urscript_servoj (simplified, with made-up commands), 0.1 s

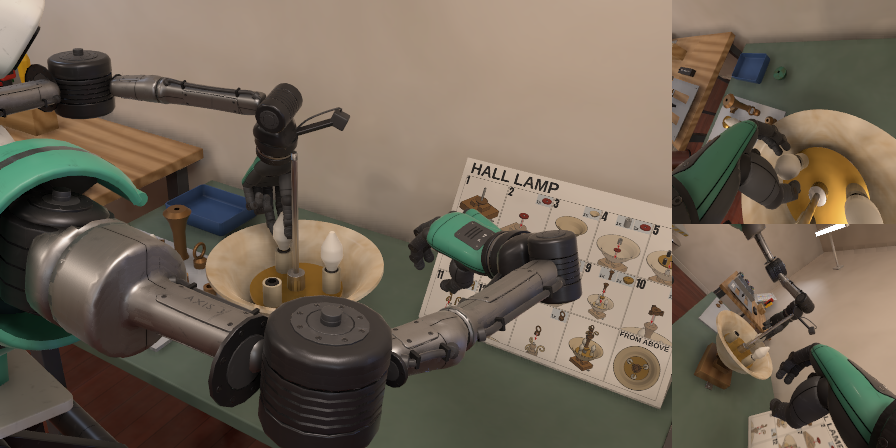R joints 83 83 -82 86 160 -69 -108, 490 -340 992, 34 47 -81, 0 87 50, 28, tips 15 25 124, 24 68 125, 6 69 125, -10 40 66, -21 39 60. L joints 95 13 -90 80 76 -101 131, 517 -12 920, -16 -31 -94, -39 -85 35, 44, tips 15 -17 124, 24 -76 125, 7 -77 125, -10 -41 65, -22 -39 59. Torso joints 236. Base. Camera -200 -813 1504, 64 61 -47, 69 -72 1
right: servoj([1.4516, 1.4537, -1.4366, 1.4947, 2.7865, -1.2124, -1.8906])
right: rq_move(180)
right: set_thumb([0.015, 0.025, 0.124])
right: set_index([0.024, 0.068, 0.125])
right: set_middle([0.006, 0.069, 0.125])
right: set_ring([-0.010, 0.040, 0.066])
right: set_little([-0.021, 0.039, 0.060])
left: servoj([1.6644, 0.2188, -1.5624, 1.3915, 1.3260, -1.7705, 2.2824])
left: rq_move(137)
left: set_thumb([0.015, -0.017, 0.124])
left: set_index([0.024, -0.076, 0.125])
left: set_middle([0.007, -0.077, 0.125])
left: set_ring([-0.010, -0.041, 0.065])
left: set_little([-0.022, -0.039, 0.059])
set_torso([0.236])
set_base([0.000, 0.000, 0.0000])

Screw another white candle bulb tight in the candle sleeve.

right: servoj([1.4516, 1.4547, -1.4366, 1.4962, 2.7867, -1.2119, -1.8906])
right: rq_move(179)
right: set_index([0.024, 0.067, 0.125])
left: servoj([1.6779, 0.1551, -1.5770, 1.2595, 1.4617, -1.8417, 2.5944])
left: set_middle([0.007, -0.078, 0.125])
left: set_little([-0.021, -0.039, 0.059])
set_base([0.000, 0.000, -0.0001])
